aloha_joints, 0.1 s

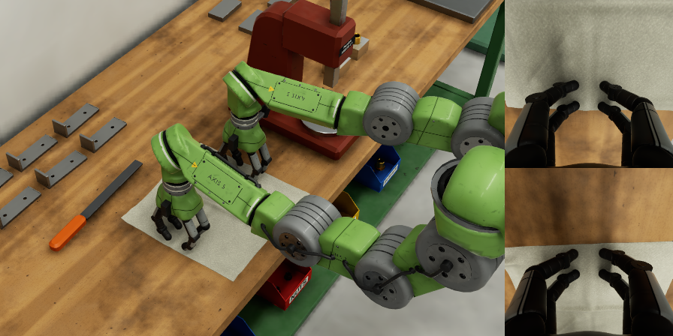R joints -13 40 34 18 143 112 -25, 656 -66 16, 0 0 -100, -100 -2 0, 30, tips 18 -23 147, 18 23 147, -18 23 146, -18 -23 147. L joints -3 34 32 33 42 -122 46, 653 166 15, 0 0 -100, -100 -2 0, 30, tips 18 23 147, 18 -23 146, -18 -22 147, -18 23 146. Torso joints 747. Camera -56 958 1287, 39 -58 -71, -82 -57 2
[-0.056, 0.591, 0.560, 0.576, 0.737, -2.138, 0.811, 0.24, 0.018, 0.023, 0.147, 0.018, -0.023, 0.146, -0.018, -0.022, 0.147, -0.018, 0.023, 0.146, -0.226, 0.699, 0.597, 0.316, 2.502, 1.962, -0.439, 0.24, 0.018, -0.023, 0.147, 0.018, 0.023, 0.147, -0.018, 0.023, 0.146, -0.018, -0.023, 0.147, 0.747]

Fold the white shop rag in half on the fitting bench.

[-0.056, 0.593, 0.552, 0.577, 0.731, -2.127, 0.805, 0.24, 0.018, 0.023, 0.147, 0.018, -0.022, 0.146, -0.018, -0.022, 0.146, -0.018, 0.023, 0.146, -0.227, 0.700, 0.589, 0.318, 2.506, 1.953, -0.434, 0.23, 0.018, -0.023, 0.147, 0.018, 0.023, 0.147, -0.018, 0.023, 0.147, -0.018, -0.023, 0.147, 0.747]
